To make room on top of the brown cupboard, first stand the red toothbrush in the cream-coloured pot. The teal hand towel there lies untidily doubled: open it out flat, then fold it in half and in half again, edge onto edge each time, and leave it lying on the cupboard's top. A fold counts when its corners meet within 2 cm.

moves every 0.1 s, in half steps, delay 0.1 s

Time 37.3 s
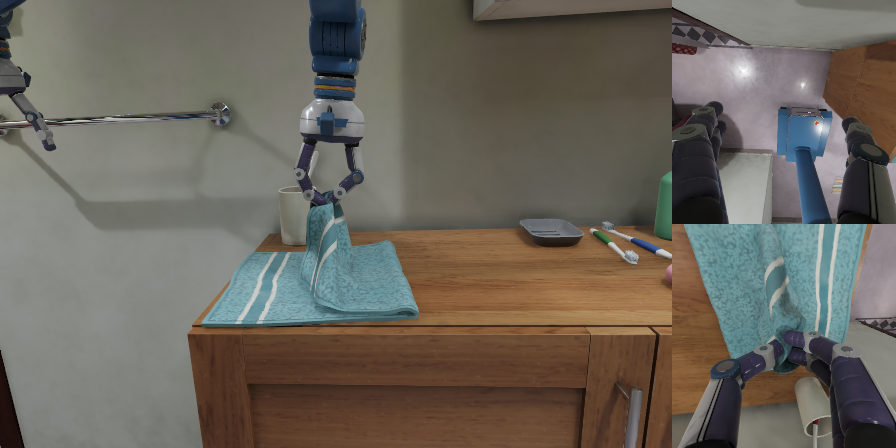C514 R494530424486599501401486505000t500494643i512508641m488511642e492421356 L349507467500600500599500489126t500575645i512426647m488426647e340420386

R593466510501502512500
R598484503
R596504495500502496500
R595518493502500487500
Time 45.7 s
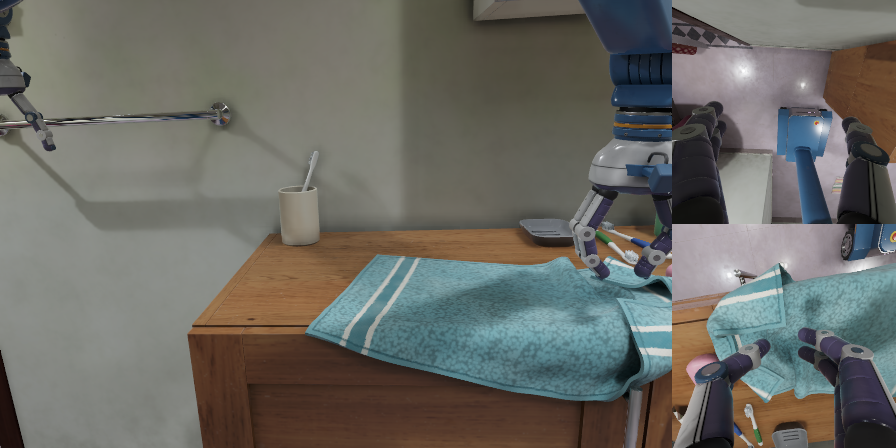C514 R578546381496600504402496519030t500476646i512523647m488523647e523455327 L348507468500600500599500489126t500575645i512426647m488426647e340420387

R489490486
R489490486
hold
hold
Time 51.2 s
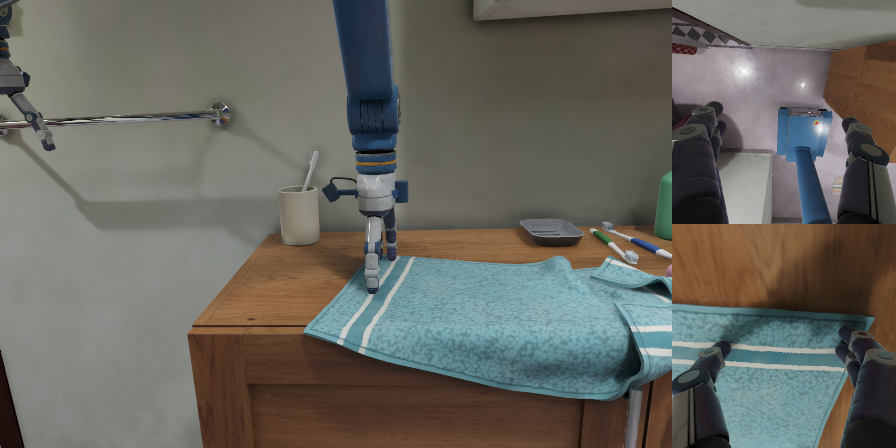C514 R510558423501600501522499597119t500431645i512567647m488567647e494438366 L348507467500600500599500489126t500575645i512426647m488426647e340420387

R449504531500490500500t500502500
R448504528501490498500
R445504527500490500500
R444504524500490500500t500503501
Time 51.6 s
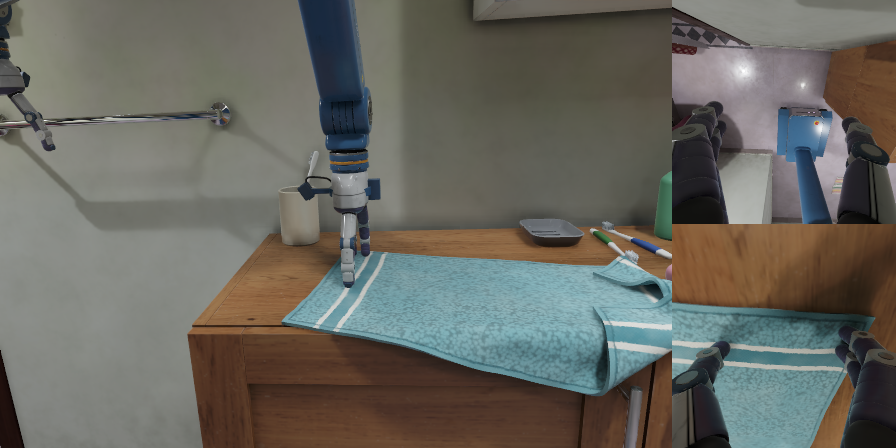C514 R498558431501600501515499599119t500430645i512567646m488567647e483438374 L348507467500600500599500489126t500575645i512426647m488426647e340420386

R440504522500490500500m500501500
R439504520500490500500t500503501
R437504516499490502500t500504501
R436504513499490502500
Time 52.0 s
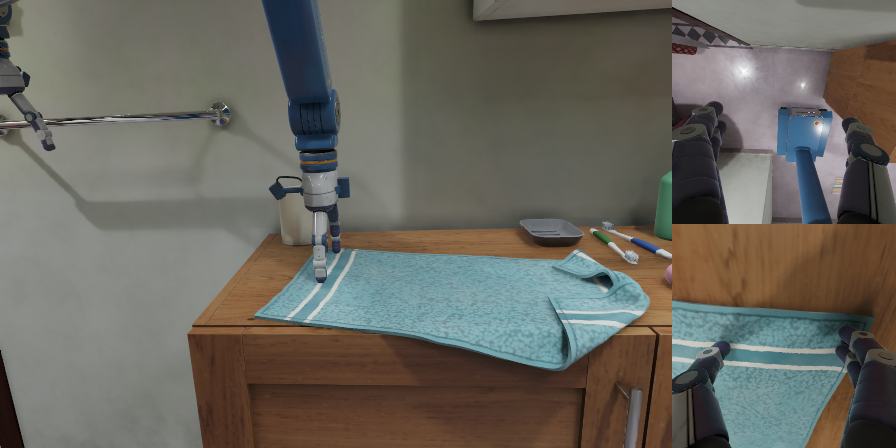C514 R488558436502600501509499600119t500431645i512567646m488567647e475438378 L348507467500600500599500489126t500575645i512426647m488426647e340420386

R438506508500492500500t500503502
R439506502500494500500t500503502
R441506498499494502500i500498501
R444506497501494503500m500499500
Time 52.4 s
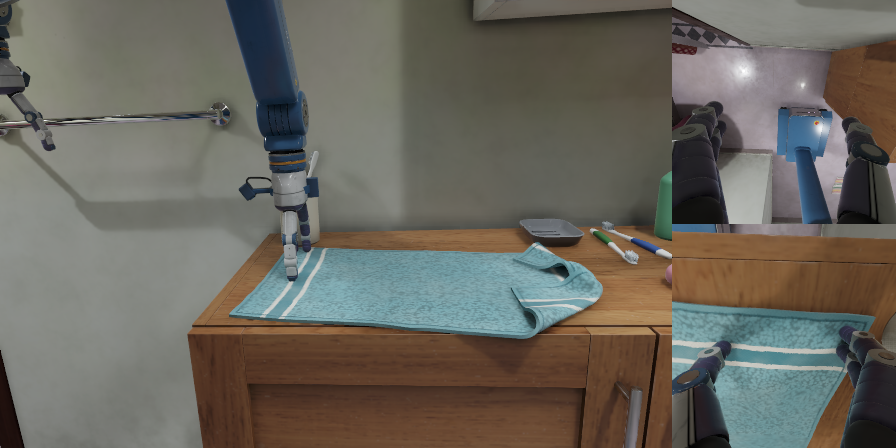C514 R474558439502600500502499600119t500432646i512568646m488568646e463437382 L348507467500600500599500489126t500575645i512426647m488426647e340420387

R449506495
R458506495500496500500
R474506494
hold
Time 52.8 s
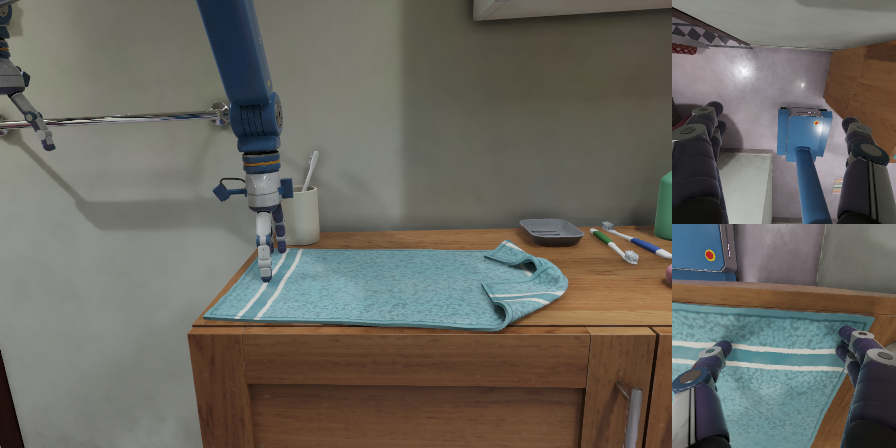C514 R466558439501600500499500600118t500432646i512567647m488567646e458436383 L348507467500600500599500489126t500575645i512426647m488426647e340420387

Ri500498501
Rt500502500
R498504495t500505500i500494501m500494501
R498488495i500495500m500494500
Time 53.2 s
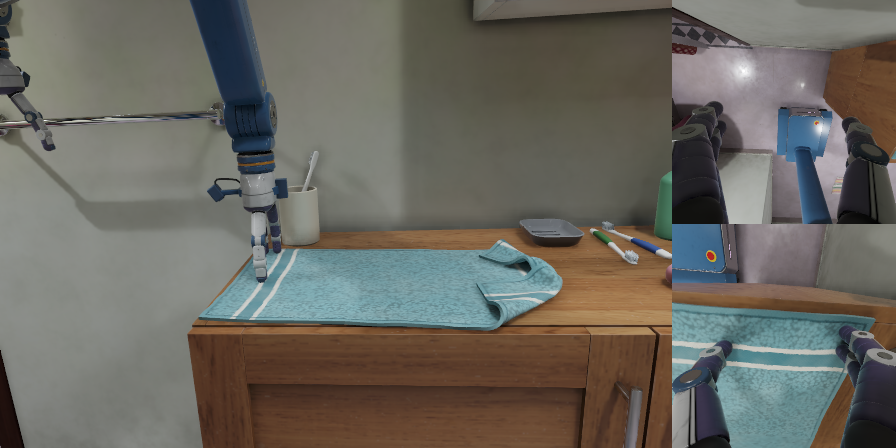C514 R464558439501600500498500600118t500432646i512568647m488567646e457436383 L348507467500600500599500489126t500575645i512426647m488426647e340420387

R503470493
R527464486500496500500t500503500i500496500m500495500
R552466474499490502500i500496500m500496500
R578472462499484502500t500501500i500496500m500497500
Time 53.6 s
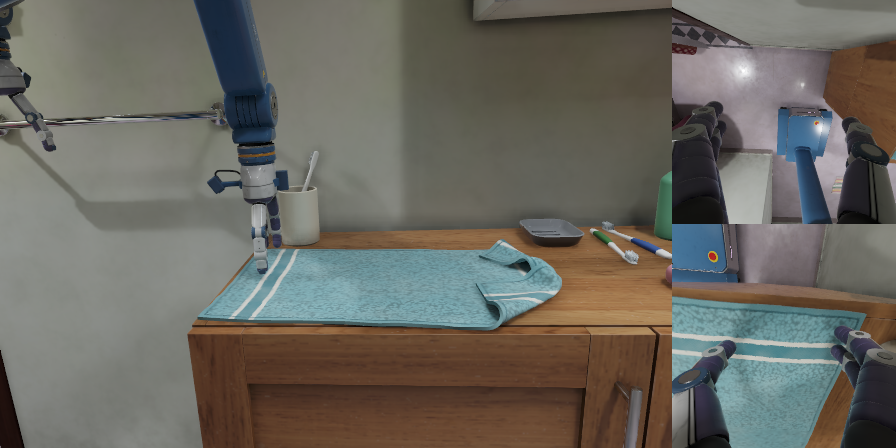C514 R466554438501600500497500600107t500437646i512562647m488561646e458432381 L348507468500600500599500489126t500575645i512426647m488426647e340420386

R595478455497480501500t500502500
R602480454497480501500t500504501i500496501m500496501
R602482454496480500500t500517501i500487501m500486501
R603482452496480500500t500504500i500497500m500496500
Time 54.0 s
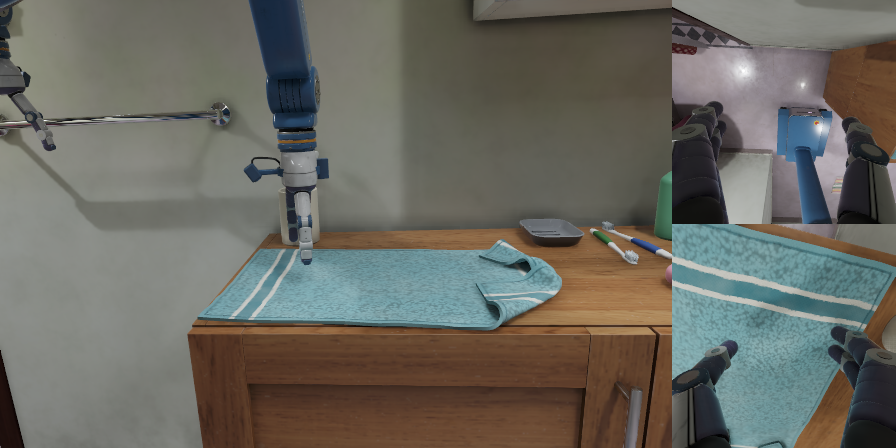C514 R483549430498600500484500599101t500439646i512558647m488558647e475428373 L348507468500600500599500489126t500575645i512426647m488426647e340420386

R605484449496480500500t500510500i500492500m500493500
R603486448496482498500t500492498i500507499m500508499
R607488445495480497500t500493499
R604492446494480499500
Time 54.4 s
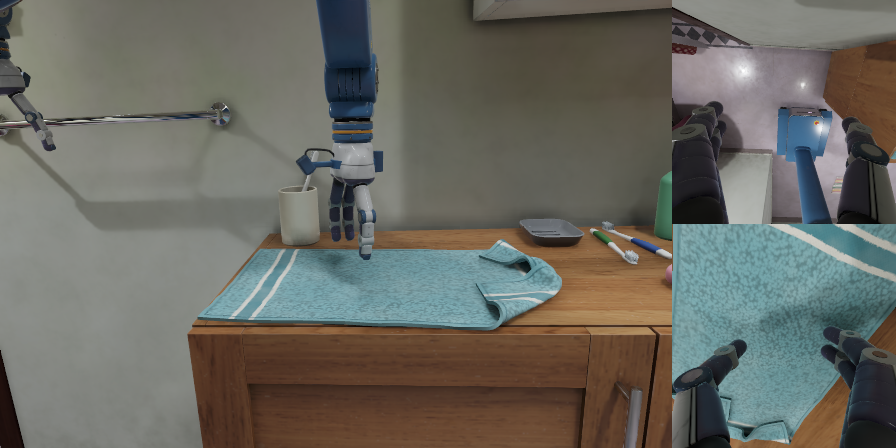C514 R503546422497600498470501595085t500449647i512551647m488551647e493430362 L348507468500600500599500489126t500575645i512426647m488426647e340420387

R602494445494480499500
R602498445496480498500
R601498442496480498500
R602500441496480500500
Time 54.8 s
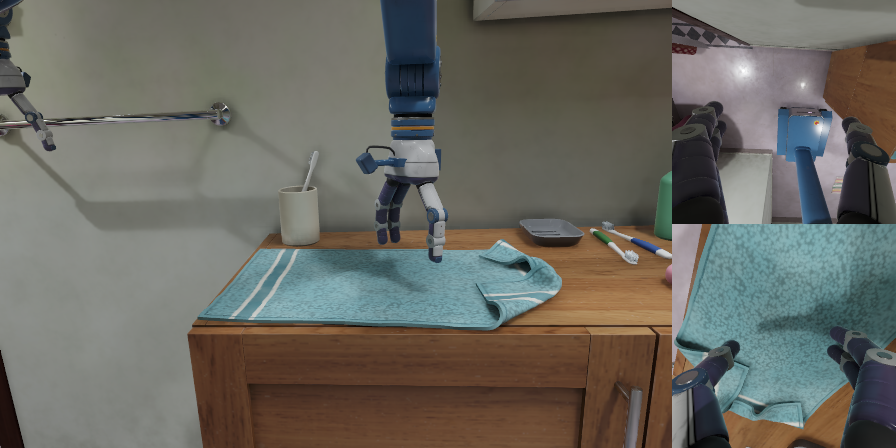C514 R524546412496600495456503590099t500441646i512558647m488557646e506435351 L348507468500600500599500489126t500575645i512426647m488426647e340420387

R601500442496480500500
R596500444496482500500
R587498449496484500500
R567496457496486498500
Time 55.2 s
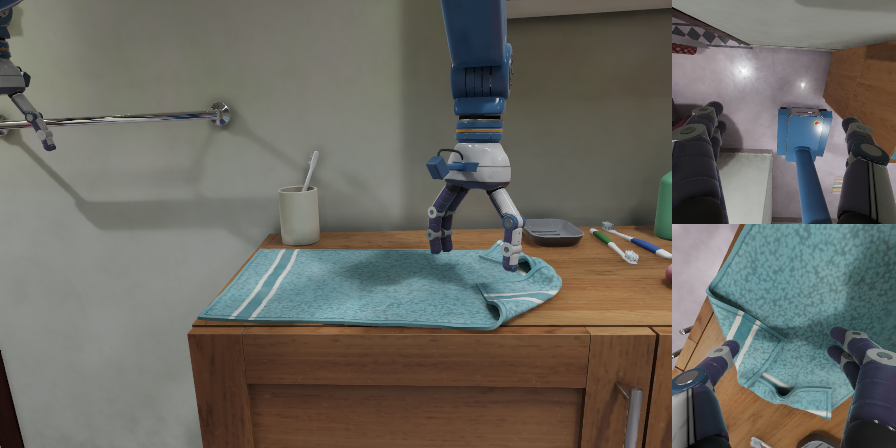C514 R546548402495600492442504582100t500441646i512558647m488558646e514445343 L348507468500600500599500489126t500575645i512426647m488426647e340420387

R544494468497490496500
R522494477
hold
hold
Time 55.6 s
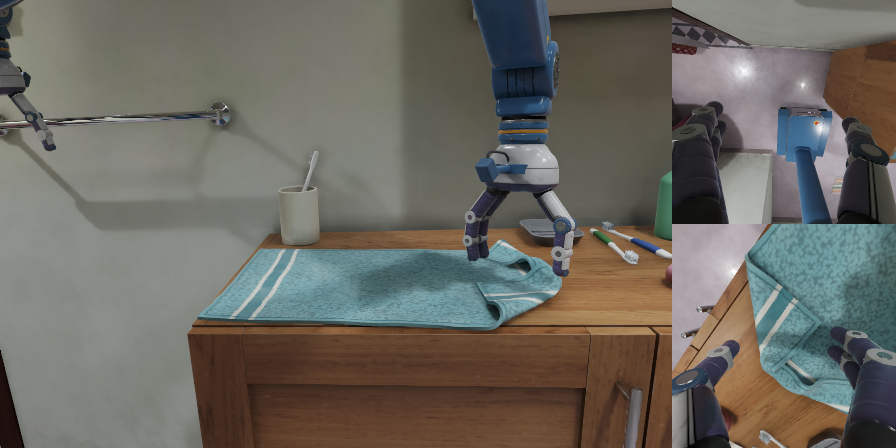C514 R554548398496599491437505578100t500441646i512558647m488558646e515447343 L348507468500600500599500489126t500575645i512426647m488426647e340420386

hold
Rt500512500i500491500m500507500
Rt500530500i500483500
Rt500526502i500483500
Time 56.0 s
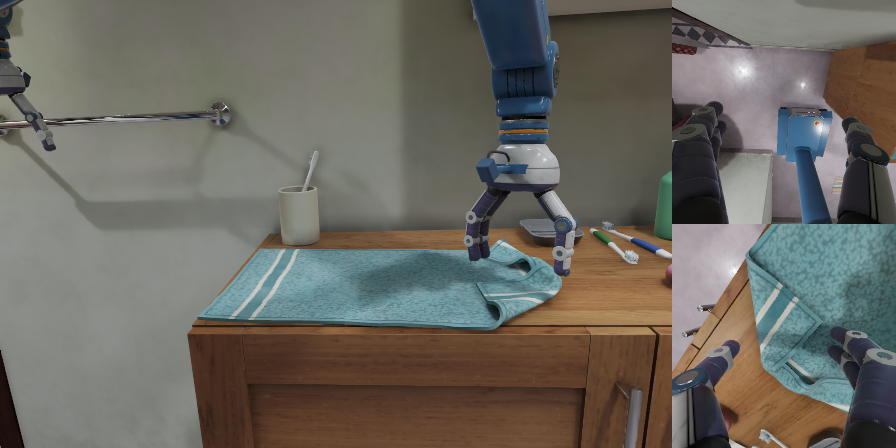C514 R554548398497599490437505578098t500443646i512557647m488559646e515447343 L348507468500600500599500489126t500575645i512426647m488426647e340420386

Rt500521502m500502500
Rt500519500
Rt500520499
Rt500519497
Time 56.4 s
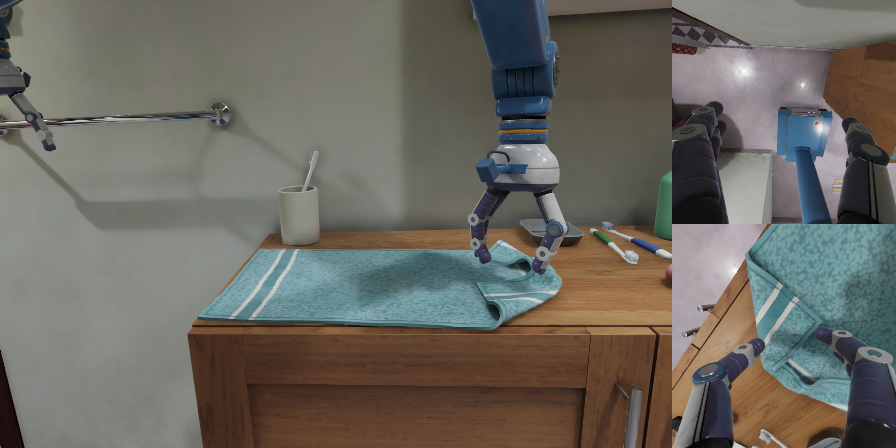C514 R554548398497599490437505578063t500472648i512540647m488564646e515447343 L348507468500600500599500489126t500575645i512426647m488426647e340420386

Rt500512498
hold
hold
hold
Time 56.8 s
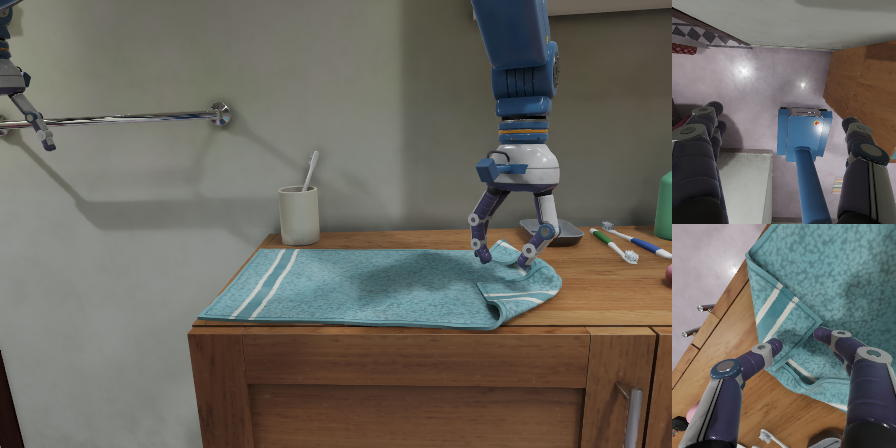C514 R554548398497599490437505578044t500491645i512540647m488564646e515447343 L348507468500600500599500489126t500575645i512426647m488426647e340420386

R498510486
R497524483
R497528483
R496522485
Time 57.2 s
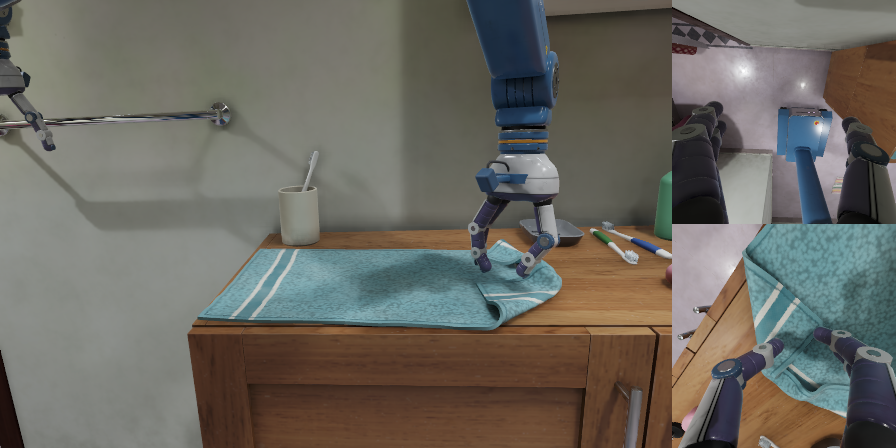C514 R554553397497599490437505578044t500491645i512540647m488564646e515449345 L348507468500600500599500489126t500575645i512426647m488426647e340420386

R497518488
R497514488
hold
R499496488
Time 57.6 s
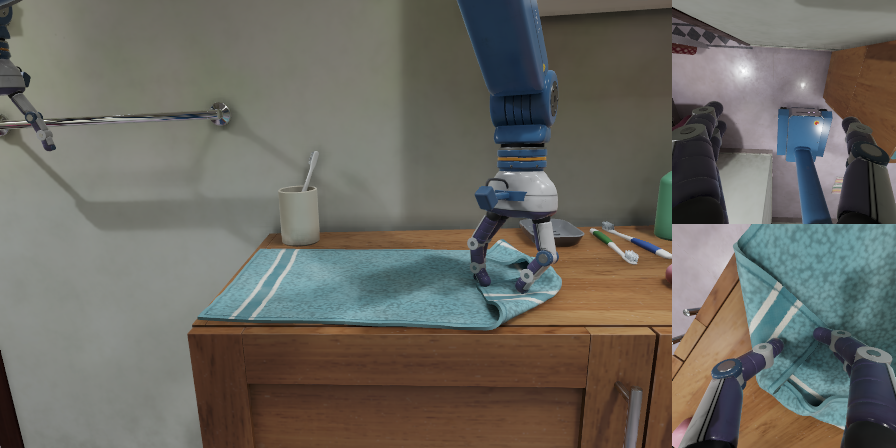C514 R554557397497599490437505578044t500491645i512540646m488564646e514451347 L348507468500600500599500489126t500575645i512426647m488426647e340420386

hold
hold
R499496488
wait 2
R499496488i500492500
Ri500488502
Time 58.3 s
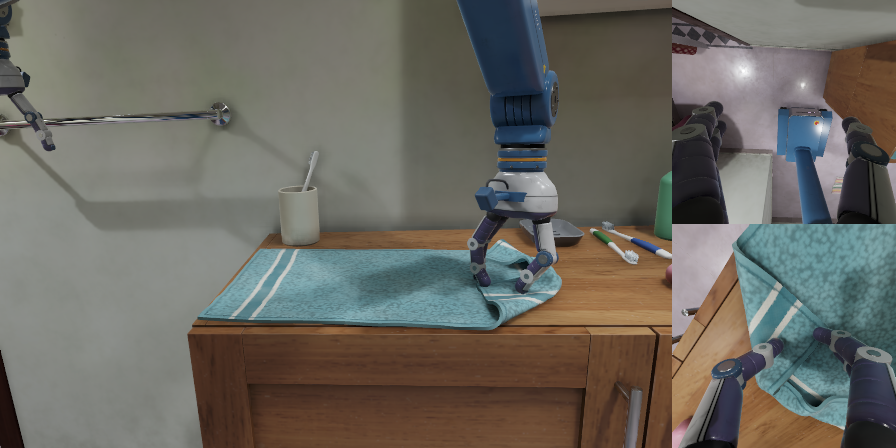C514 R554557397496600491437505578044t500491645i512539646m488564646e514451347 L348507467500600500599500489126t500575645i512426647m488426647e340420387

Ri500483499
Ri500483499
Ri500482497
Ri500484498
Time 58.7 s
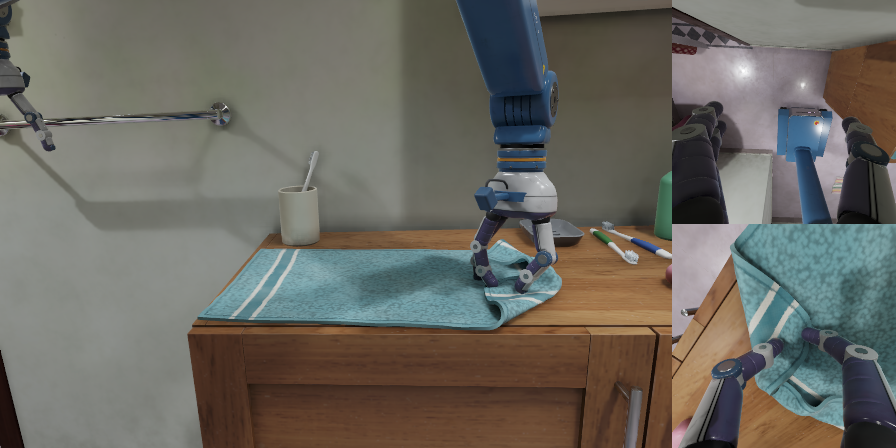C514 R554557398496600491437505578036t500491645i512525647m488564647e514451347 L348507468500600500599500489126t500575645i512426647m488426647e340420387

R500496487i500484497
Ri500485497
Ri500487496
Ri500490497
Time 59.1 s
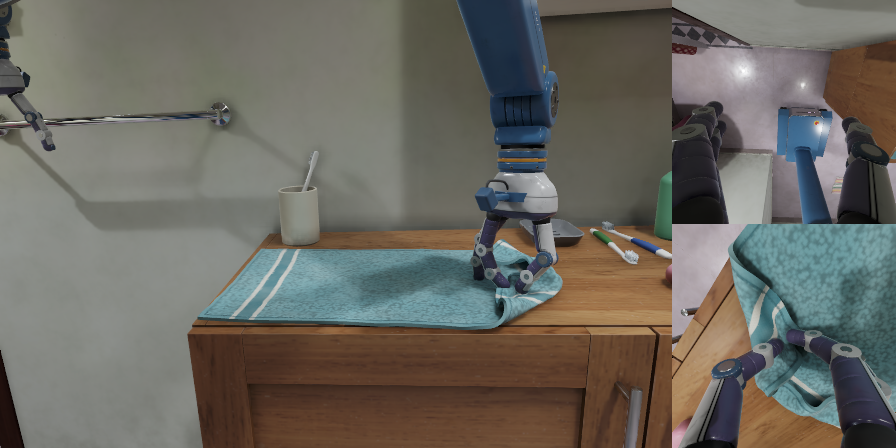C514 R554557397496600491437505578029t500491645i512509644m488564646e515451347 L348507467500600500599500489126t500575645i512426647m488426647e340420387

hold
hold
hold
R501494485511502510500
R502492483522504519500
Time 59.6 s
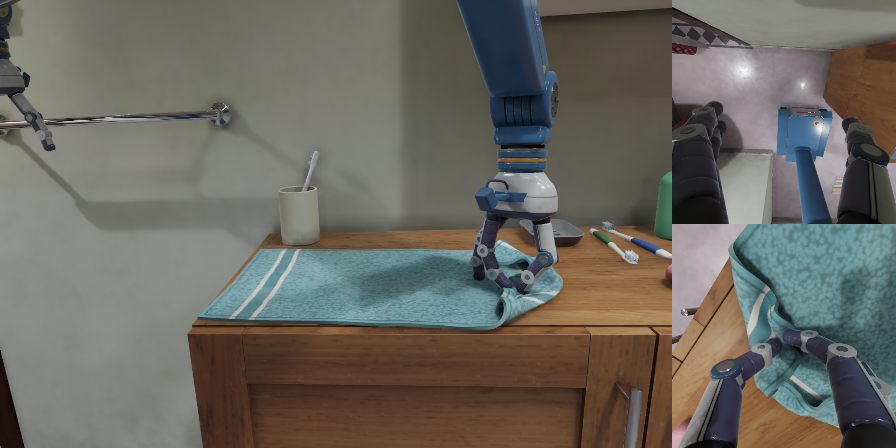C514 R554557397496600491437504578029t500489646i512507644m488564646e515451347 L348507468500600500599500489126t500575645i512426647m488426647e340420387

R503492484517504515500
R501494485508502506500
R497494488
hold
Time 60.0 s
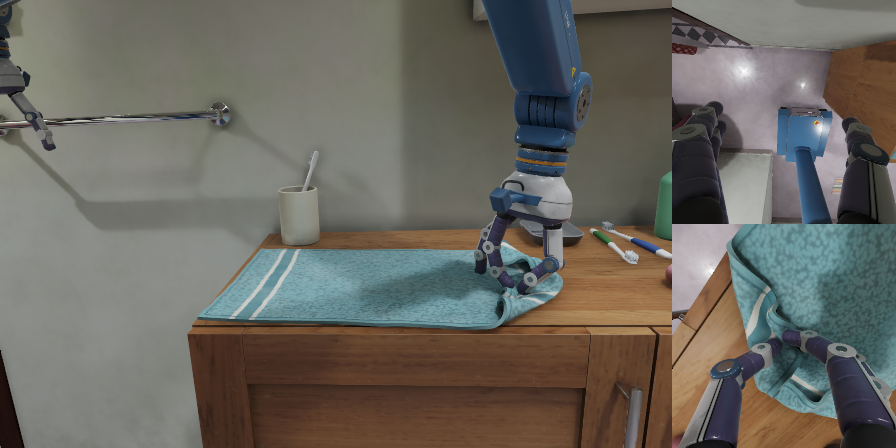C514 R554557397487599502439490578029t500489646i512506644m488564646e517452341 L348507467500600500599500489126t500575645i512426647m488426647e340420387

Rt500512494i500490494m500492500
Rt500525484i500485491m500478503
Rm500477503
Ri500484490m500477500
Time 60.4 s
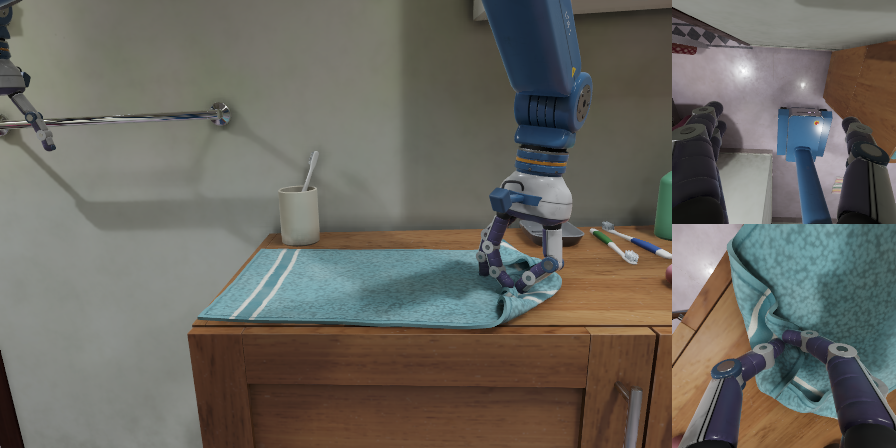C514 R554557397487599502439490578014t500497641i512508644m488548649e518452341 L348507467500600500599500489126t500575645i512426647m488426647e340420386

Rt500517488m500477498
Rt500508493i500488491m500478497
Ri500488491m500478496
Ri500488491m500479494
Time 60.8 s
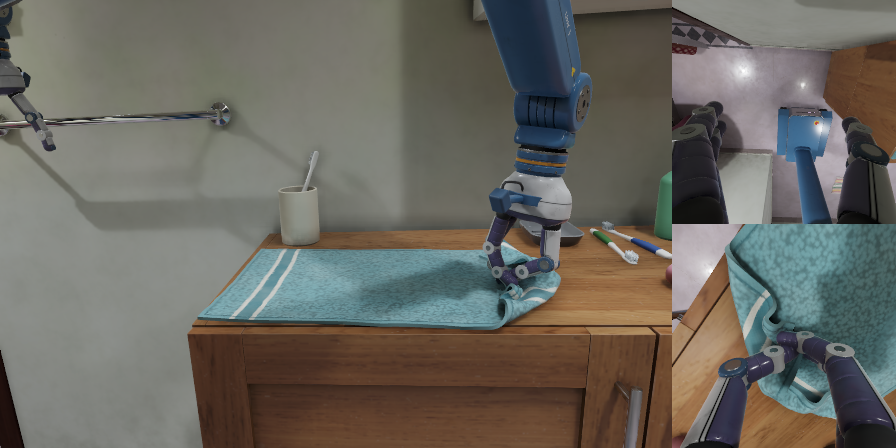C514 R554557397487599502439490578000t500507635i512500639m488526647e518452341 L348507468500600500599500489126t500575645i512426647m488426647e340420386

Ri500488490m500480492
Ri500488490m500480491
Rm500481491
Ri500488490m500481491
Ri500488490m500481491
hold
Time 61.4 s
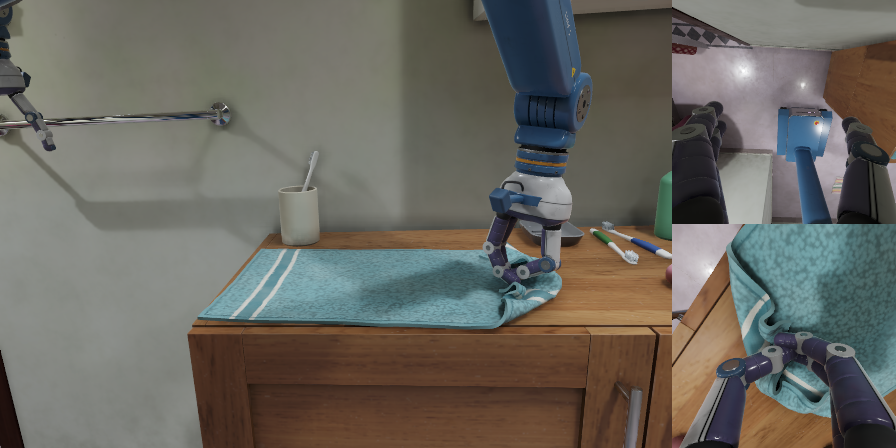C514 R554557397487599502438490578000t500506634i512498636m488513644e518452341 L348507468500600500599500489126t500575645i512426647m488426647e340420386

Rm500481490
hold
R495494487i500488490
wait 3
R502480487499496493500
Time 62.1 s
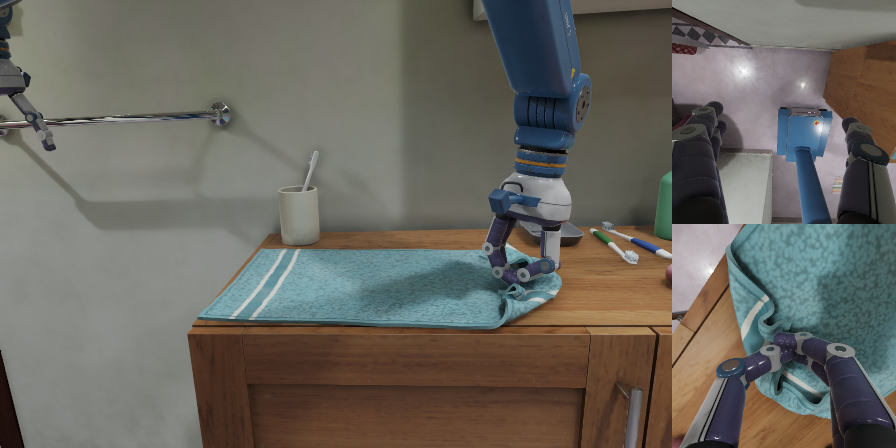C514 R554557397487599502439490578000t500506634i512498636m488513644e518452341 L348507468500600500599500489126t500575645i512426647m488426647e340420387

R508466488497492488500
R518452486499490484500
R527448482503488486500
R546454478510492498500
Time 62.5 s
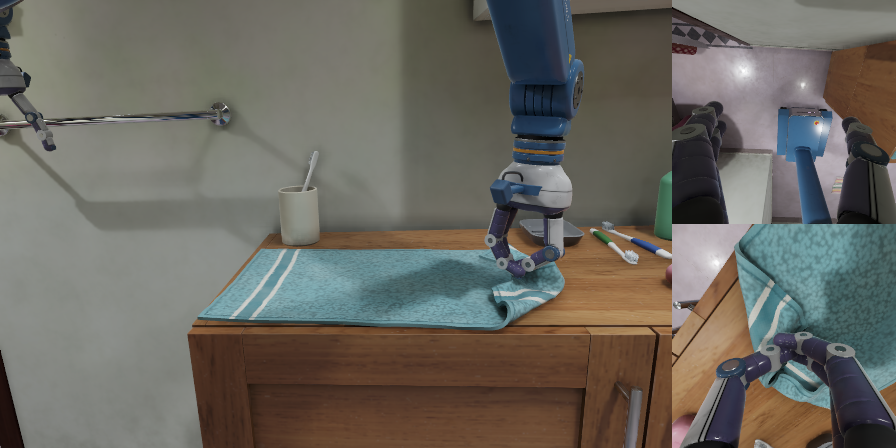C514 R557551397495600502433496574000t500506634i512498635m488513644e519449335 L348507468500600500599500489126t500575645i512426647m488426647e340420387

R561466470516498512500
R552486456521500521500
R537500442524500525500
R515512436521500521500
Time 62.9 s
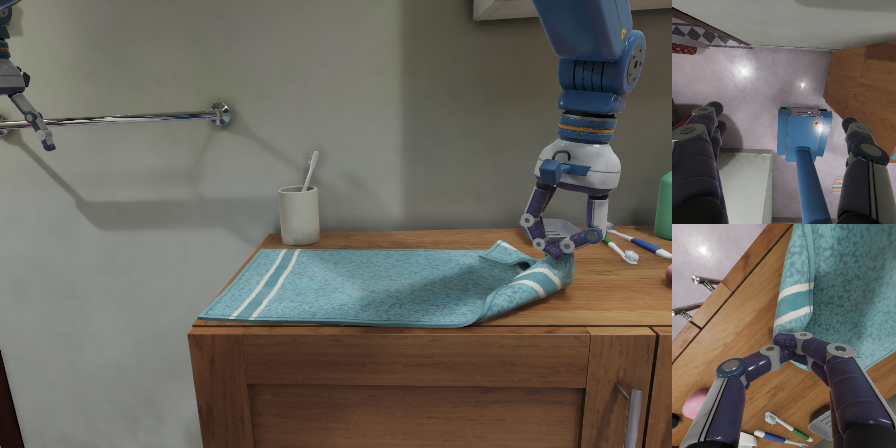C514 R567547394488599511432483571000t500506634i512498635m488513644e521453333 L348507468500600500599500489126t500575645i512426647m488426647e340420387

R497518437516500517500
R488520443512500512500
R486516455509500509500i500488490m500481490
R485506471i500488490m500482489
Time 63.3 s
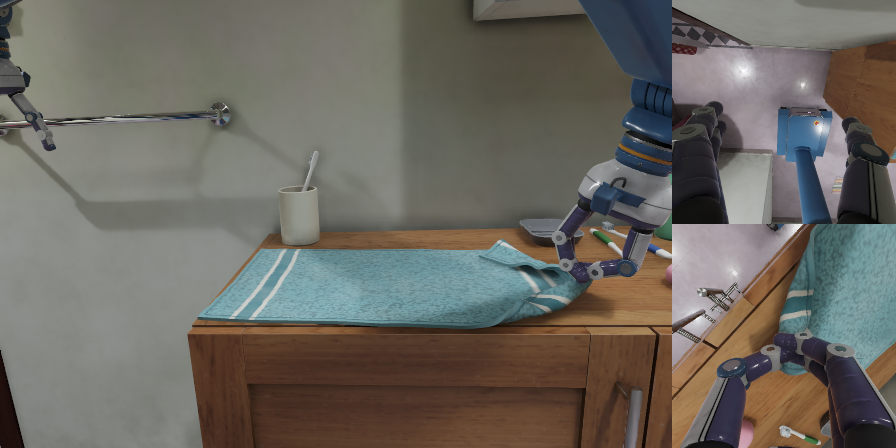C514 R569552384475594524435465568000t500507633i512498635m488507642e523460326 L348507467500600500599500489126t500575645i512426647m488426647e340420387

R488496483m500485489
R490490488
Ri500488490m500486490
Rt500508495m500487489
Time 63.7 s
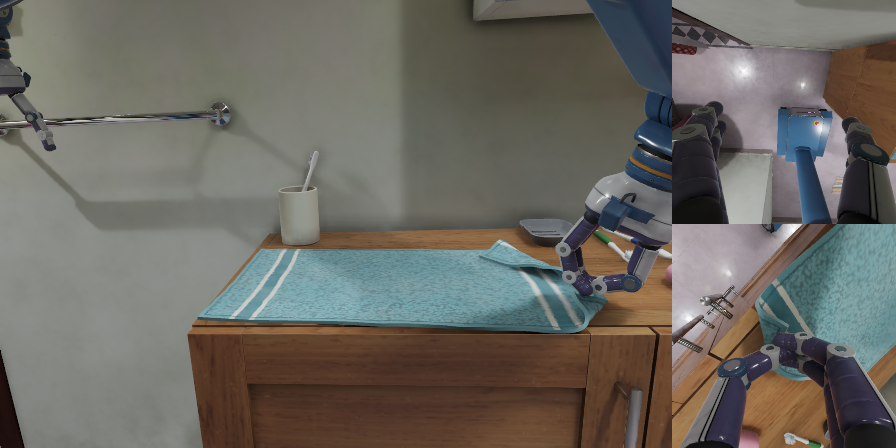C514 R569554382473593526436462567000t500507633i512497634m488500637e524461324 L348507468500600500599500489126t500575645i512426647m488426647e340420387

R492490489t500501501i500495498m500493497
R498482481t500482512i500511510m500511510
R507468472i500511510
R506460483502494496500m500511508
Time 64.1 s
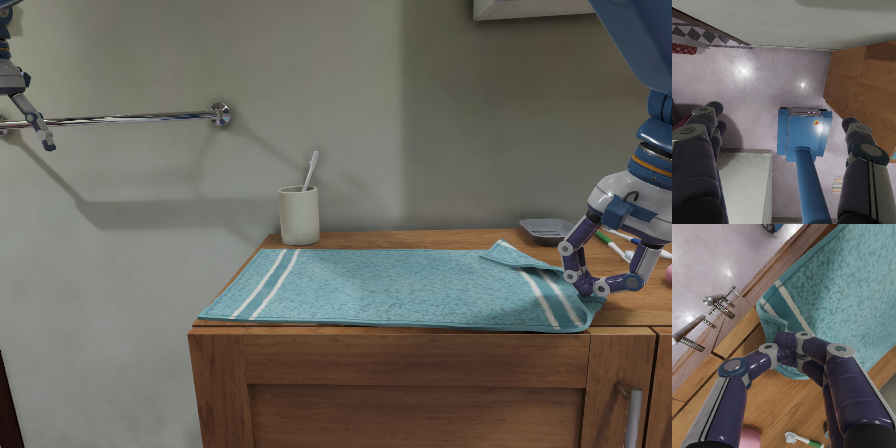C514 R569553381472593525436463567000t500505636i512500639m488500640e524461324 L348507468500600500599500489126t500575645i512426647m488426647e340420387

R496462503501486494500i500511507
R484466528503478490500
R475470548503472486500
R469472559503468484500
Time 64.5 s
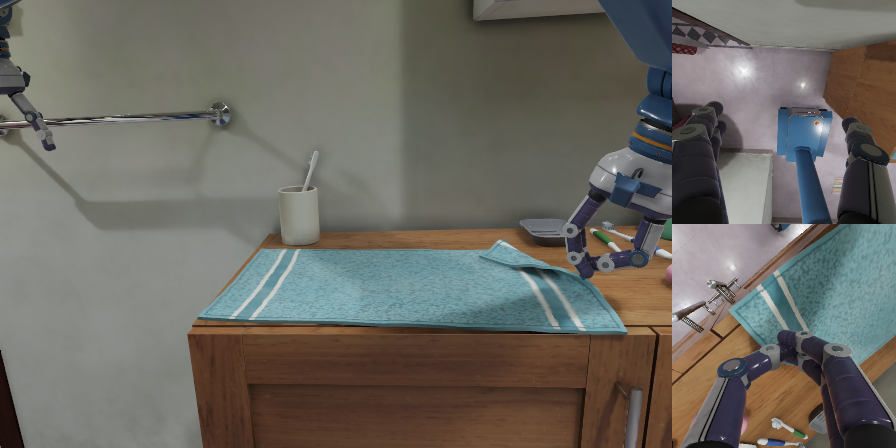C514 R570547385474594524427465558000t500504638i512501643m488503644e524459325 L348507467500600500599500489126t500575645i512426647m488426647e340420387

R467474559503468484500t500484508i500511505
R468478558505468485500t500484507
R468484556505468485500i500511504
R467490559503466484500
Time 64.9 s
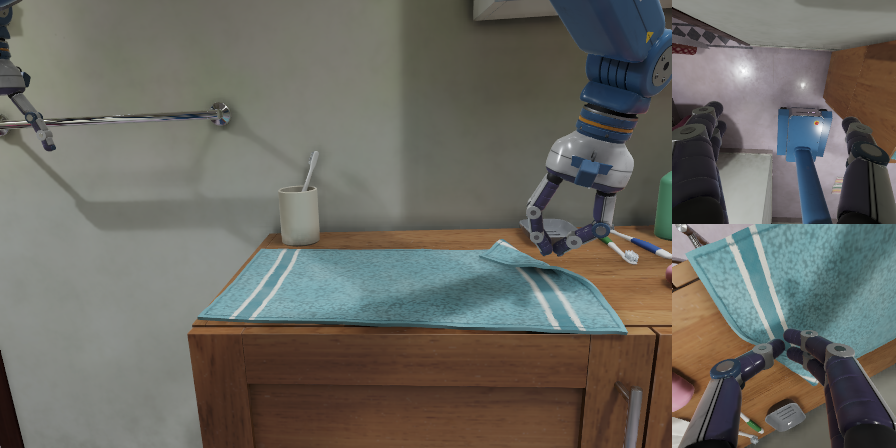C514 R565544399480596521412473538003t500490644i512509647m488510646e520454335 L348507468500600500599500489126t500575645i512426647m488426647e340420386

R466494557503468484500
R463500558503468484500i500500499
R462504555505468485500
R463508553505468485500t500501500
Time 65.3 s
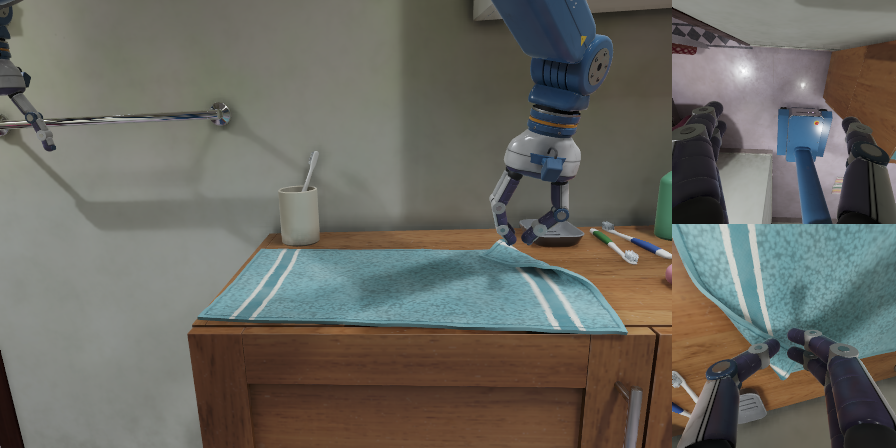C514 R559545414486597518403483515007t500487645i512512647m488511646e515452346 L348507468500600500599500489126t500575645i512426647m488426647e340420386

R463510553505468485500
R464510551505470485500
R466510548505472485500
R473506533503478488500
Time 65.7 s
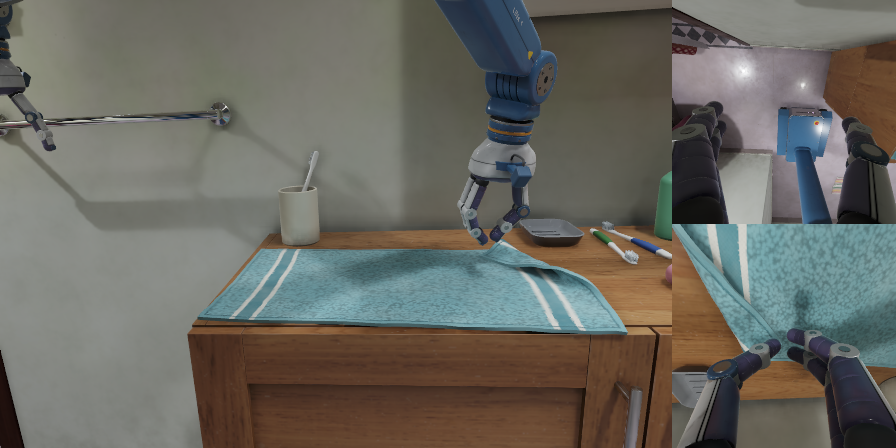C514 R553548427491598519401493491006t500488645i512511646m488511646e509454357 L348507468500600500599500489126t500575645i512426647m488426647e340420386

R480502519502484492500
R487500505501492494500
R494496495502498496500
R498494486
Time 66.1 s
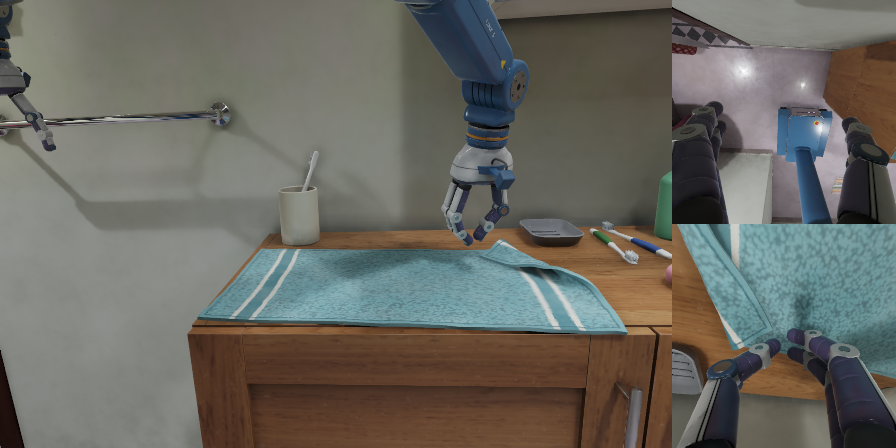C514 R549550434494598519402498480006t500488645i512511646m488511646e505456362 L348507468500600500599500489126t500575645i512426647m488426647e340420386

hold
hold
hold
hold
hold
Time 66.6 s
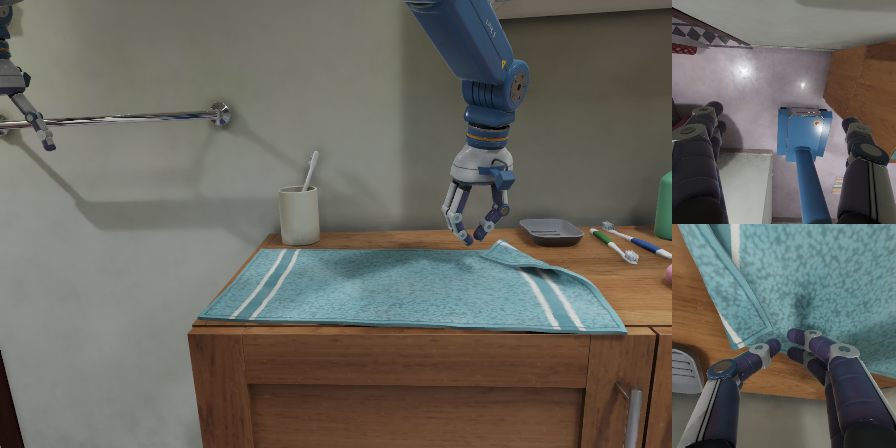C514 R549549433494598520402498480006t500488645i512511646m488511646e505455362 L348507468500600500599500489126t500575645i512426647m488426647e340420386

R500492487
hold
hold
R498506477497502496500
R499518466495502496500
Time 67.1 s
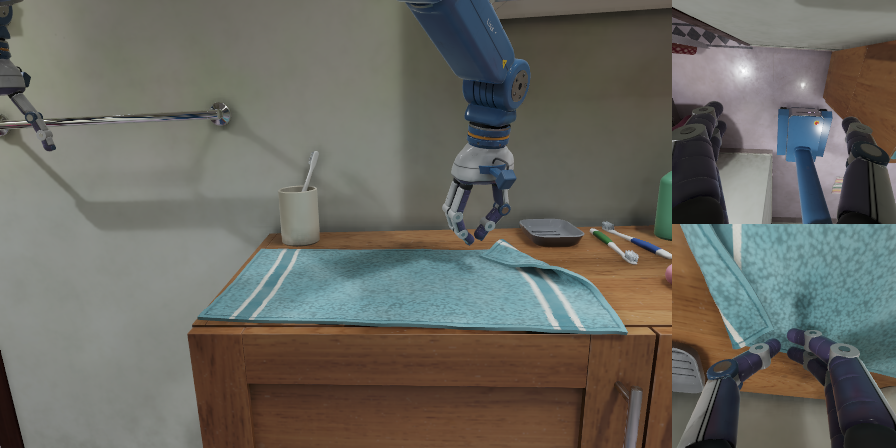C514 R550549433494598520402498480006t500488645i512511646m488511646e505456362 L348507468500600500599500489126t500575645i512426647m488426647e340420386

R500524467495502496500
R501520471
R499518479496500498500
R499516484
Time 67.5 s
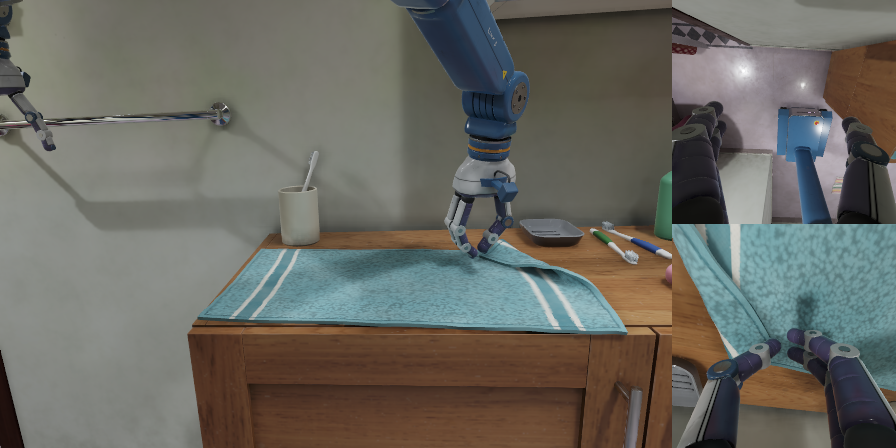C514 R550554430496598518402500481006t500488645i512511646m488511646e506456361 L348507468500600500599500489126t500575645i512426647m488426647e340420386

R496508489
R497500488501502498500
hold
Rt500500501i500500501
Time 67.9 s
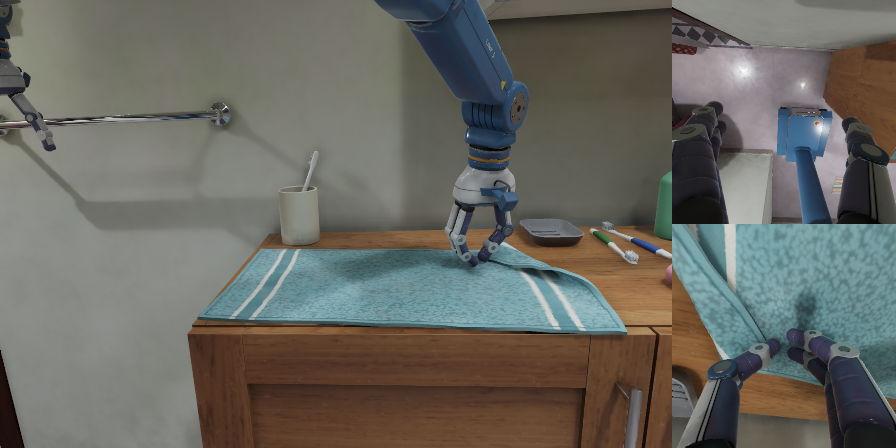C514 R550557429496599516402500480006t500488645i512511646m488511646e505459362 L348507468500600500599500489126t500575645i512426647m488426647e340420386

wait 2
R497496488
hold
R499498488i500501501
hold
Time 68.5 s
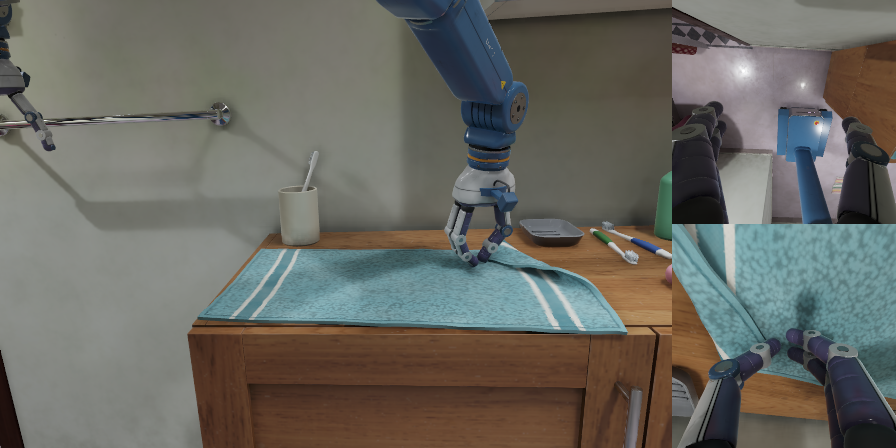C514 R550557429497599517402500480005t500488646i512510646m488511646e505458362 L348507467500600500599500489126t500575645i512426647m488426647e340420386

hold
Rt500490500
Rt500482500
Rt500471504
Rt500471502
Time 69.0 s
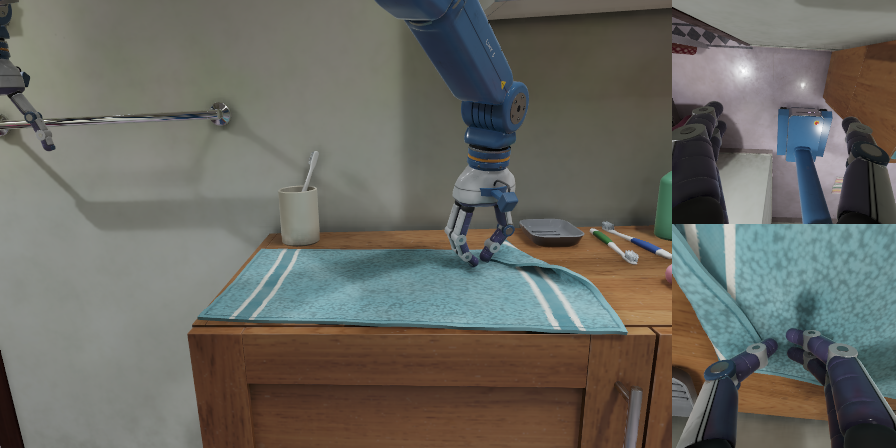C514 R550557429497599517402500480012t500481646i512510647m488511646e505459362 L348507467500600500599500489126t500575645i512426647m488426647e340420387

Rt500477501
Rt500480500
Rt500486500
Rt500489501
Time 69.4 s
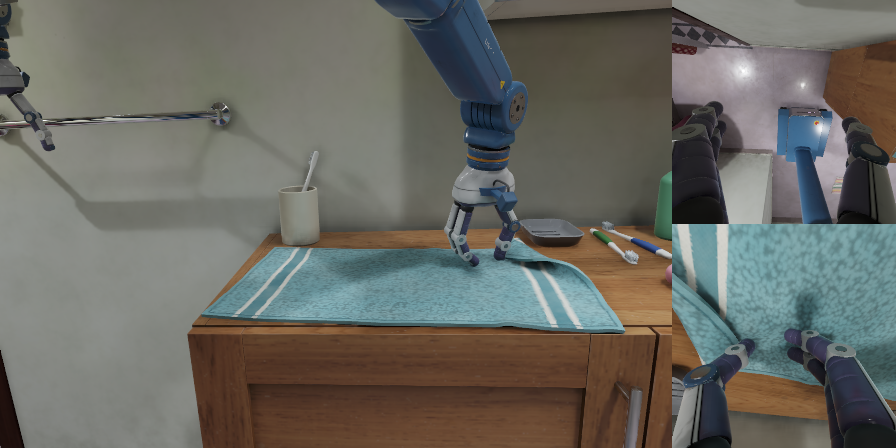C514 R550557429497599517402500480038t500454648i512508646m488511646e505459362 L348507467500600500599500489126t500575645i512426647m488426647e340420387

Rt500491500
Rt500491500
Rt500491500
Rt500491500
